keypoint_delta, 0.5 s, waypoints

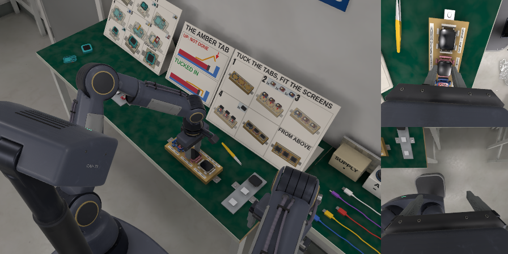R 193 801 341, 0 100 0, 75 0 -66, 110. L 11 1040 763, 0 100 0, -72 0 -70, 35. Camera 1085, 0 76 65, 100 0 0

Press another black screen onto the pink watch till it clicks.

R500500500 L500502500504499504497499497
